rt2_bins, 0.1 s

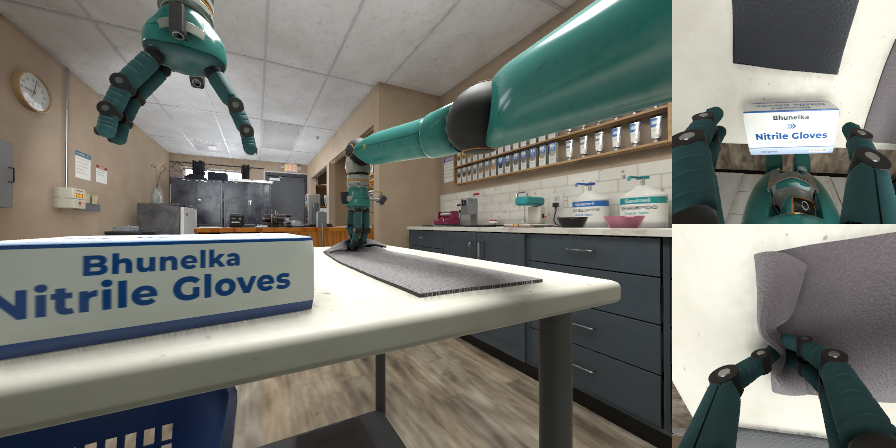R 719 -279 879, 10 0 -99, -99 1 -10, 0, tips 0 -11 146, 12 4 147, -12 5 147. L 504 53 1039, 0 0 -100, 0 -100 0, 126, tips 0 75 145, 12 -74 147, -12 -74 147. Head -20 0. Camera 173 -30 926, 94 -33 0, -33 -94 0

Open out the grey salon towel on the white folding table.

0 128 128 127 128 128 128 255 128 111 135 128 145 133 128 145 133 128 128 128 128 128 128 0 128 128 128 128 128 128 128 128 128 128 128
